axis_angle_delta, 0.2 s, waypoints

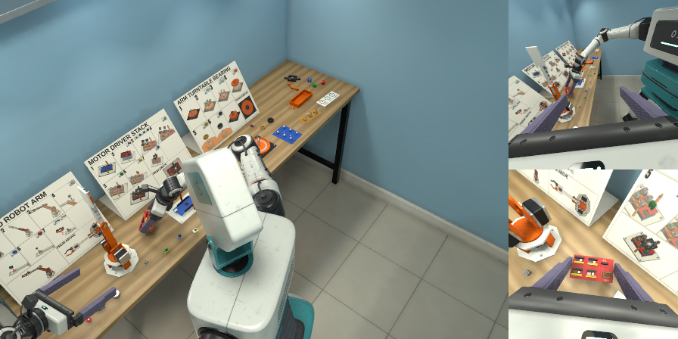R 592 -333 56, 56 12 -82, 20 -98 0, 101. L 464 97 359, -20 -89 -41, -98 20 4, 128. Base. Camera -179 499 1403, 23 -65 -72, -96 -29 -4

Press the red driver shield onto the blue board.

right position: 0.0 0.0 0.2; rotation: 0.25 -0.95 -0.18 0.1; gripper: 9.1
left position: 0.0 0.0 0.0
